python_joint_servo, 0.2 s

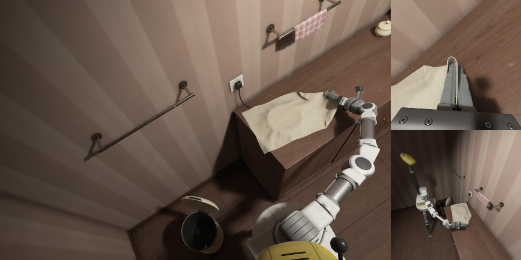R joints 86 103 91 33 -32 47 140, 474 -650 836, 90 -7 -42, -34 -72 -60, 2. Torso joints 274. Camera -9 171 1973, 55 -8 -83, -48 -85 -23
arm.servo_j([1.500, 1.802, 1.582, 0.570, -0.551, 0.829, 2.440])
arm.gripper.move(0.002)
torso.move(0.274)

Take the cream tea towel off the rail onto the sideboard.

arm.servo_j([1.501, 1.802, 1.580, 0.574, -0.553, 0.825, 2.442])
arm.gripper.move(0.000)
